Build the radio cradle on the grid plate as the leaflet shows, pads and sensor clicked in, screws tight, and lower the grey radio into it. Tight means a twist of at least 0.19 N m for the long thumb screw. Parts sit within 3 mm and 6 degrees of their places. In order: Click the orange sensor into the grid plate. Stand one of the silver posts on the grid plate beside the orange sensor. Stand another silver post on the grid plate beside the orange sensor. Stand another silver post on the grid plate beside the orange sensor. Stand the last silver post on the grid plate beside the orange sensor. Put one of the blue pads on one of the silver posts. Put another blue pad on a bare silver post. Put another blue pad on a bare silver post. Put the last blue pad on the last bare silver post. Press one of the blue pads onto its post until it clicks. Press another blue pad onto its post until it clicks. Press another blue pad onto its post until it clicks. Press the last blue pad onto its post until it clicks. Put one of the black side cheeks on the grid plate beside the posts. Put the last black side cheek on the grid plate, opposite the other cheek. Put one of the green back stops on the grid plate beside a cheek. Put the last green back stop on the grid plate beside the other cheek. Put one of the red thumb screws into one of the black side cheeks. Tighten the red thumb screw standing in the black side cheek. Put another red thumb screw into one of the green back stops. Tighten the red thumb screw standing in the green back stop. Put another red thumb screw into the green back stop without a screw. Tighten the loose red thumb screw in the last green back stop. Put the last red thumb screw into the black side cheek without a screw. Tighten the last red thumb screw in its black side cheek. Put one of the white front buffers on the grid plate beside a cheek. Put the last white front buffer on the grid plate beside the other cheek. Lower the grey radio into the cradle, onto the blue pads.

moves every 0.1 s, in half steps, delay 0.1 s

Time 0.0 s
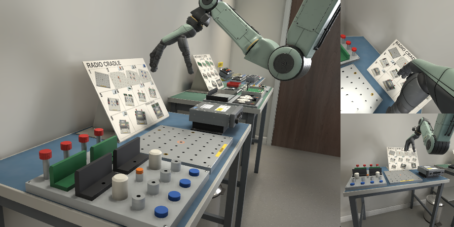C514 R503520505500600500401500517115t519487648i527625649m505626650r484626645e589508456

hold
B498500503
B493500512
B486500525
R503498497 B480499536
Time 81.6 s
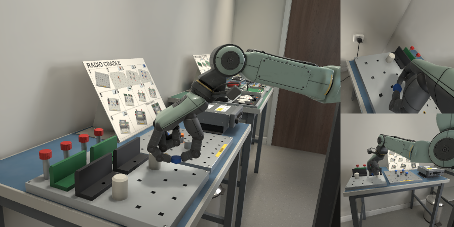C514 R507565403508600499401508493010t523535629i524575630m508554575r487551568e618513408

R520498601
R523500600500504500500
R522500602
R523502605502504501500
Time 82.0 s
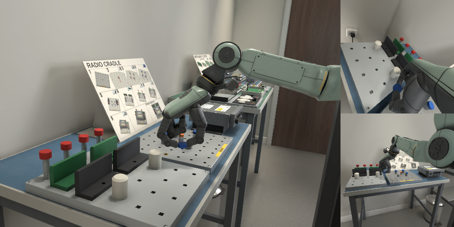C514 R512565425507600497400507495010t523535629i524575630m508554575r487551568e618512404

R524504607503504503500
R521504599505504504500
R518506585505502504500
R513510563
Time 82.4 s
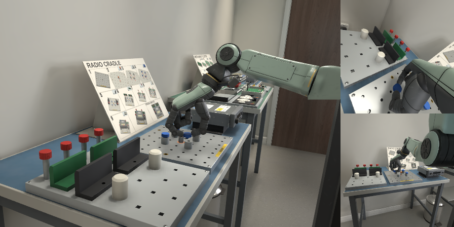C514 R516565448504600498400504498010t523535629i524575630m508554575r487551568e613513402

R509520539502502501500
R502518519
R502510505
R500502500503500499500
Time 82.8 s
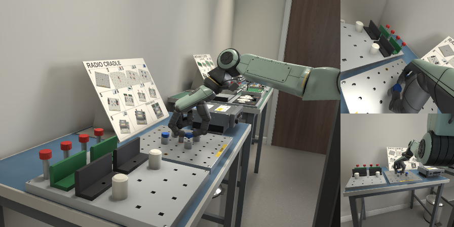C514 R518568455502600499400502499010t523535629i524575630m508554575r487551568e610513403

hold
hold
R500504500
R499510502
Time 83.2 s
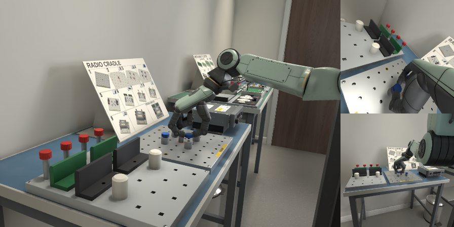C514 R518569455503600500400503499010t523535629i524575630m508554575r487551568e610513403

R501512503
R502510501
R500508500
R501508498
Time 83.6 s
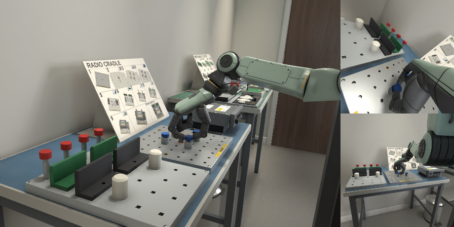C514 R518571456503600500400503499010t523536628i524575630m508554575r487551568e610513403

hold
hold
hold
Rt499502499
R500502500500502500500t500501500i500499500
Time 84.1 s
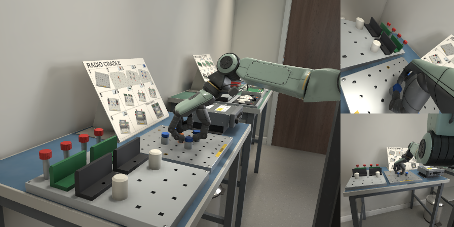C514 R518572455503600500400503499010t523535629i524575630m508554575r487551568e610513403

Rt500499500i500501500
hold
Rt500499500i500501500
Rt500499500i500501500
R499496502t500496501i499503500
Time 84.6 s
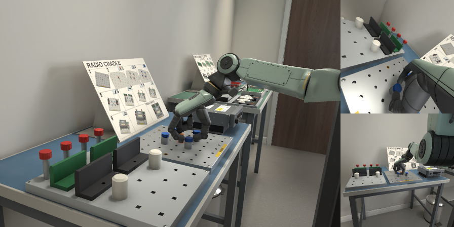C514 R518572455503600500400503499012t523534629i524577631m508554575r487551568e611513403

R500478500t500494502i499506500m500499504r500499503
R497462501t500502500i500498500m500499514r500497512
R486472507500502500500t500506499i501495500
R472490514499508502500
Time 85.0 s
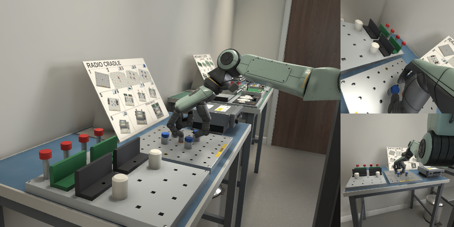C514 R518568455503600500400503500017t523530630i523581631m508552581r487549573e610513403

R461498518499510502500t499504499i500495500
R453498521501512503500t500502500i500495500
R451498522501514503500t500501500i500495500
R453498521501512503500t500502500i501495500
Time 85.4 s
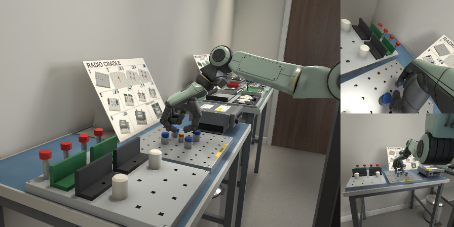C514 R510566459502600500400502507007t522537629i524573631m508553589r487548580e606513408

R461500518501510503500t500503500i501495500
R470504513501510503500t500503500i501495500
R481508509t500504500i500495500
R492514503t500504500i500496500
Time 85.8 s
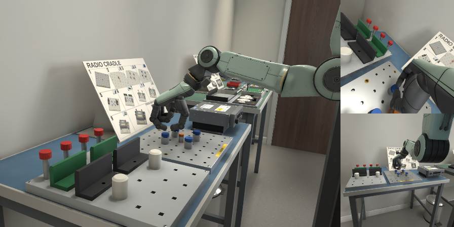C514 R500567463500600500401500516000t522540629i525566631m508553589r487548580e599513412

R499516502t500505500
R500514500t500505500
R500512500t500505500
R501516498t500505500
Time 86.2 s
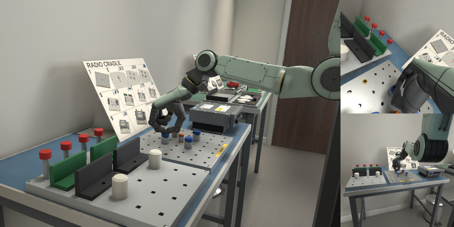C514 R500569464500600500401500516000t522545629i525562630m508553589r487548580e599513412

R503520499t500500499
R503524499t501503498i501496499m500500499r500500499
R503524499t501507496i501493496m500500496r500500496
Rt501510496i501491496
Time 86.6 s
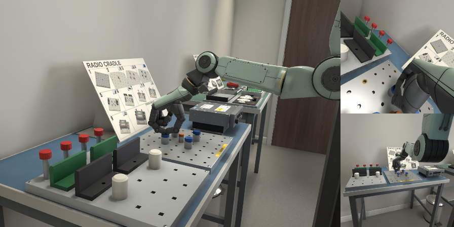C514 R499570464499600500401499516000t522547627i526561629m508553588r487548579e599513412

Rm500500496r500500496
R505520498m500500496r500500497
R505518498m500500496r500500497
R506500501m500500496r500500497
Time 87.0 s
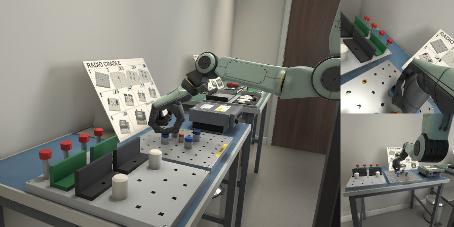C514 R499570464499600500401499516000t522548627i526561628m508553584r487549574e599513413

R509480509m500500496r500501497
R517476534501510498500r500501497
R528482559500518500500t502510495i502491495m500500497r500501497
R533494568500520500500m500501497
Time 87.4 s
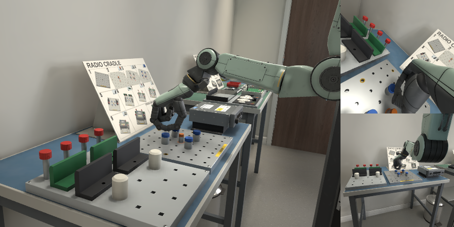C514 R501567467500600500402500519000t522548628i526561629m508553579r487549571e599513413

R531500567500518500500r500501498
R521506547501514498500t502511495r500502499
R511514525501508498500
R505516509t502509496i502493496m500500499r499501499
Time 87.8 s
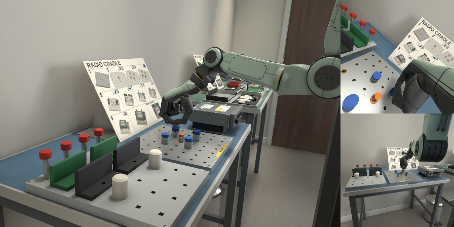C514 R508567481500600499405500532000t522548628i526561629m508554576r487551568e598513415

R503514503t501504498i501497499m500501497r499501497
R500512500t500500499i499501500m500501499r500501498
R500514500m500499503r500499502
R501518498t501504498i500498499m500498506r500498505
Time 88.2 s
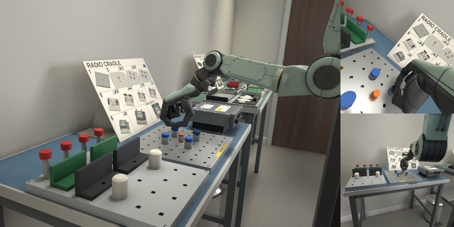C514 R508569482500600500406500533000t522547628i526561630m508555574r486552566e598513415

R503522499t501509496i501494497m500499504
R503522499t502511495i502492496m500500501r500500501
Rt501510496i501492497m500501498r500501498
hold
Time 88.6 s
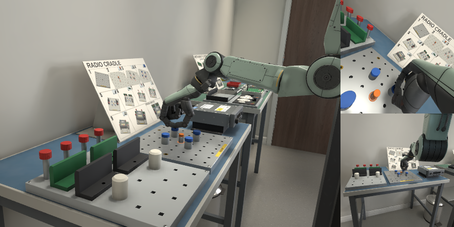C514 R508570482499600500406499533000t522548626i528561628m508553579r486551570e598513415

Rt501510497m500500498
R501516498
R505498498i499492497m500500499r500500499
R511480496
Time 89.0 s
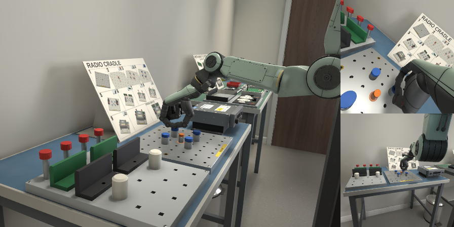C514 R508570482499600500406499533000t521549626i528560628m508554576r486551568e598513415

R532476484
R559482472i497493496
R570492466t502509496i497494497
R567498469i499493496m500500501r500500501
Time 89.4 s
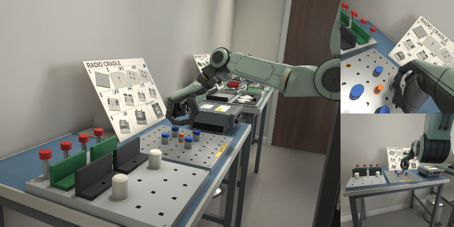C514 R515567479500600500406500533000t521549628i528560629m508554576r486551567e603513410

R547510479t503509495
R525516487
R511516494t503507496i502494496m500500499r500500499
R504514500t502503498i501498499m500501497r500501497
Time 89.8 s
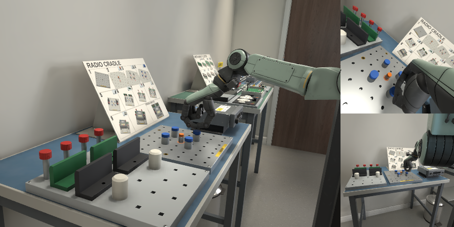C514 R526568474500600500406500533000t521548628i525561630m508554577r486551568e610513402

R500514500t501500499i500501500m500500499r500501499
R500514500m500499503r500499502
R500518500t501504498i500497499m500499505r500498505
R502522501t502509496i501493497
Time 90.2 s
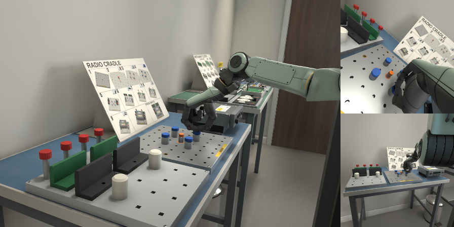C514 R526570473500600500406500533000t521547627i526561629m508554576r486552567e610513401

Rt502511496i501492497m499500500r500500501
R503520499i501492497m500500498r500501498
Rt502510496m500500497
Ri499492497r500501498
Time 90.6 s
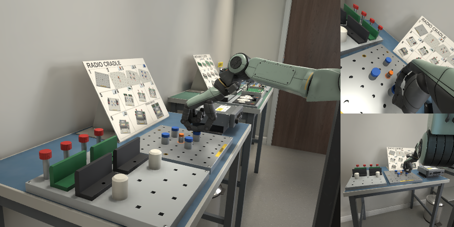C514 R526570474499600500406499533000t521549627i528561628m508553578r486551570e610513402

R500516496m500501499
R499498493t503510497
R497478488501498498500
R484474468500486500500
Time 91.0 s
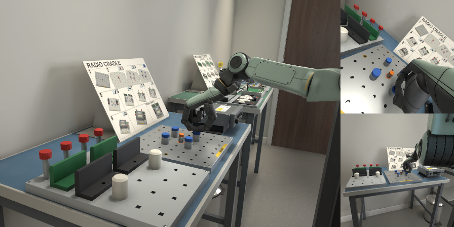C514 R526570473500600500406500533000t520549627i526561629m508554576r486552568e611513401

R475486445500474500500t504509496i501492496
R470496431500470500500t504508496i501493496
R470500431500472500500m500499501r500500501
R478506453498480499500r500499501
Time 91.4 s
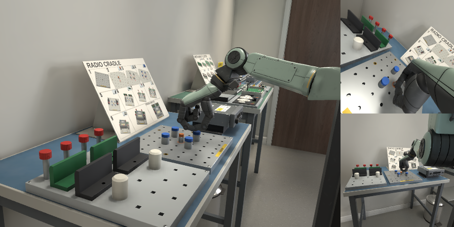C514 R522566463500600501402500517000t520549628i525561630m508554576r486552568e612513401

R487514475497490501500
R493516490t503505497i501496497m500501498r500501498
R499514497499498502500t502501499i500500499m500501497r500501497
R500512500t502500499i500501500m500500501r500500501
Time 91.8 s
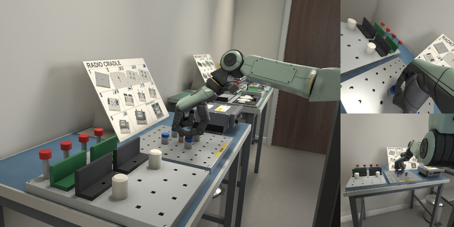C514 R518569455500600500400500508000t521548628i526561630m508554576r486552567e613513401

R500514500500500500500t502502499i500499500m500499505r500498504
R502518501t502507497i501495498
R502522501t503511495i502491496m500500501r500500501
Rm500500498r500501499
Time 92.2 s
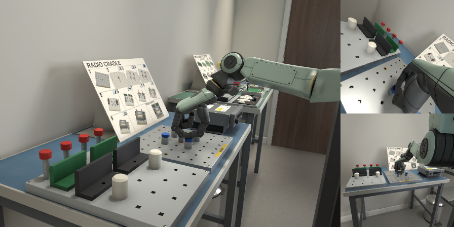C514 R518570455499600500400499507000t521548627i526562629m508553579r486550570e613513401

Rr500501498
Ri496495499m500501498
Rr500500498
Ri498494498m500500499
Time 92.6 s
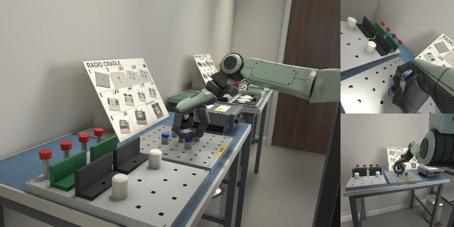C514 R518570456499600500400499507000t520549626i530559627m508554577r486551569e613513401

R502506501i501492497m500500499
R502488501
R501472498
R501464498t503507497i497497498r500500501
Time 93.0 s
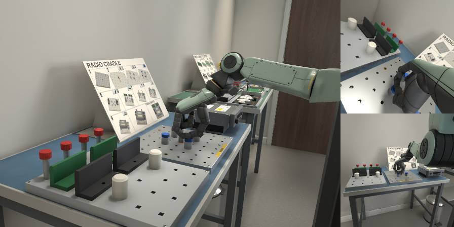C514 R518569456500600500400500507000t521549628i530559629m508554576r486551567e613513401

R503476499t502506498i496498499m500499502r500500502
Rt503507497i497497498m500499503
Rt503509496i500493496m500500502
hold
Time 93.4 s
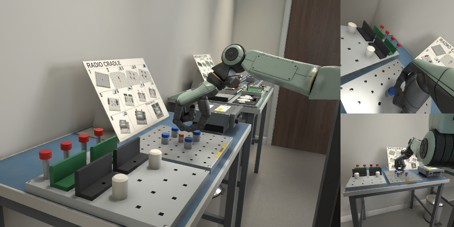C514 R518564455500600500400500507000t520549628i526561630m508553578r486551569e613513401

Ri501493496m500500499
Rt503505500i499498503m500499503
R500498500t503487514i497519517m499496520r500499501
Rt499463521i499546522m498517554r501498504
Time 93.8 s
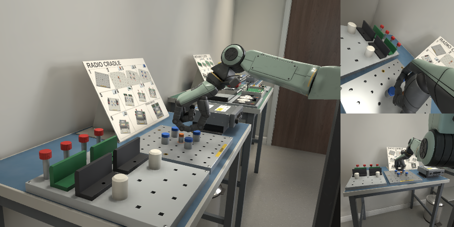C514 R518564455500600500400500507000t520548631i526562633m508552581r486551569e613513401

Rt498444515i503553513m499557564r500499506
Rt496454504i506542500m501572545r500499507
Rt500475498i506520496m502552515r500499506
Rt501490498m501523501r500499504
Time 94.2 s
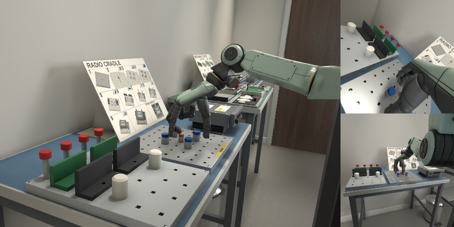C514 R518564456500600500400500507095t519496649i528618651m507602649r486549576e613513401

Rt501497499
Ri500500501m500505500r500500501
R500498500t500504501i500493501m500497499
R498490499t500508501i500489501m500493499
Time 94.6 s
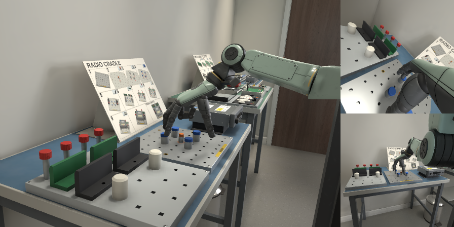C514 R518564455500600500400500507115t520487647i531625649m508624651r486548580e613513401

R496484498t500511501i500488500m500490499
R494480495500502500500t500510501i500490500m500490500
R491478491503502499500i500490500m500490501
R486476487503502499500t500504499i500490500m500489501
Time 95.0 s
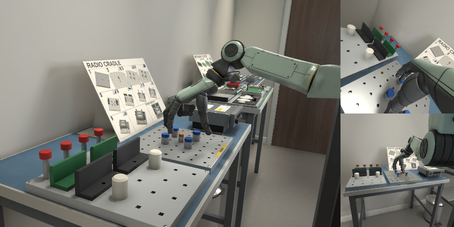C514 R517561455500600500400500508095t520498650i531611650m508613649r486548580e613513401

R481476485503504499500t500504498i500490500m500489500
R476478480504506500500t500507499i500490500m500489500
R471482476504508500500t500509500i500490500m500489500
R469484473504508500500t500510500i500489500m500489500
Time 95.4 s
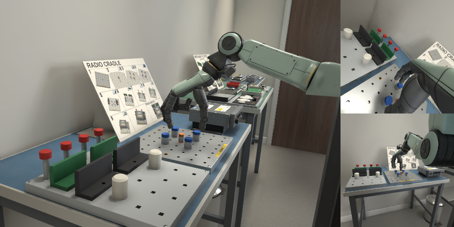C514 R513556452501600503401500511074t520505649i531597650m508599650r486548580e613513403

R465484471506508501500t500510500i500489500m500490500
R461486469507508499500t500511500i500489500m500490500
R459490468507508499500t500511500i500494500m500490500
R460492467506508501500t500511500i500494500m500494500
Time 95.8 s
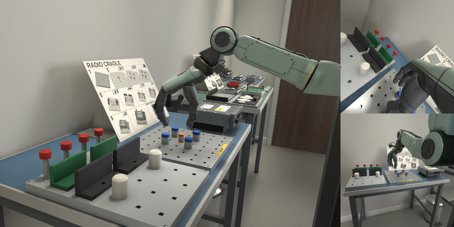C514 R506552445502600508402500518047t520518649i531583650m508585650r486548580e611513405

R460494467506508501500t500511500m500495500
R460494467507508499500t500507500i500499500m500499500
R460496467507508499500t500504499i500497499m500496499r500500499
R459498468505508498500t500501500i500499500m500499500r501500500
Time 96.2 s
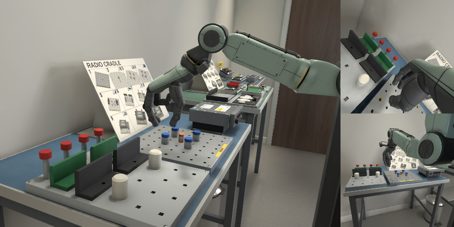C514 R497551438503599513403500524028t520531649i531578650m508578650r486548580e607513408

R459498468505510498500t499503500r501500500
R460498467507510499500t500505499i500498499m500498499r500500499
R462500467507508499500t500501500i500501500m500501500r499500500
R465500471505506498500t500501500i500501500m500501500
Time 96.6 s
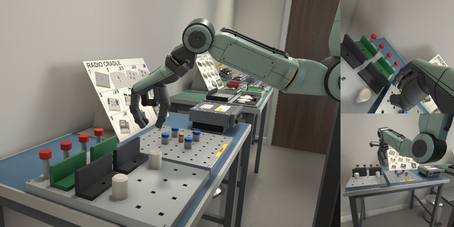C514 R488550431506598518405500531023t520535648i531576650m508576650r487548579e598513409

R466500474505506498500r500500501
R470502475505506498500
R473504477505506498500
R474502479503506499500
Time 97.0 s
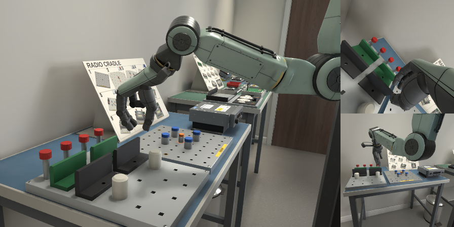C514 R481551425509597522407500536023t520535648i531577650m508577650r487548580e590512408

R477502483503506499500
R482502485503504499500
R486506487503502499500
R489508491
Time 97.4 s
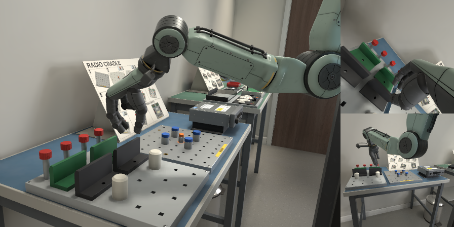C514 R476551422511596525408500540023t520535648i531577650m508577650r487548580e584511406

R494512495500502500500
R496512498
R500510500
hold
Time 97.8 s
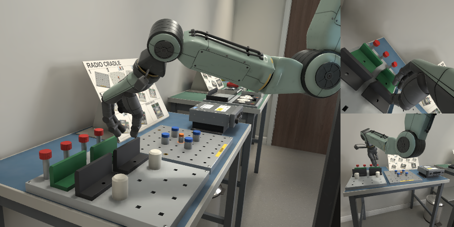C514 R474554420512596525409500541023t520535648i531577650m508577650r487548580e582511406

hold
hold
R500524500
R500546500
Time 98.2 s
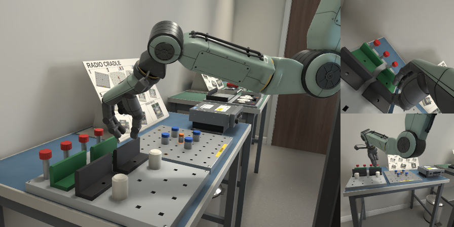C514 R474555420511596525409500541023t520535648i531577650m508577650r487548580e582511406

R500550500
R500540500t500501500i500499500m500498500
R501522498t500504500i500496500m500495500
R501506498t500504500i500496500m500495500
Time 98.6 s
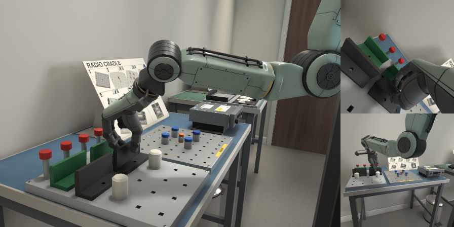C514 R474565420512596525409500541021t520536648i531576650m508576650r487548580e583511406

Rt500504500i500495500m500495500
Rt500504500i500495500m500495500
Ri500495500m500495500
Rt500499500i500495500m500495500
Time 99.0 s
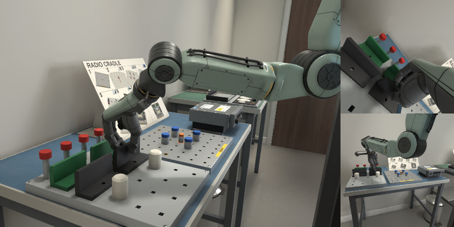C514 R474565420511596525409500541010t520541649i531570650m508570650r487548580e583511406

Rt500501500i500499500m500499500
Rt501511497i499496498m500496497r500500498
R502498501t502521493i498493497m499492495r500500496
R502482501t502526490i498489496m499489494
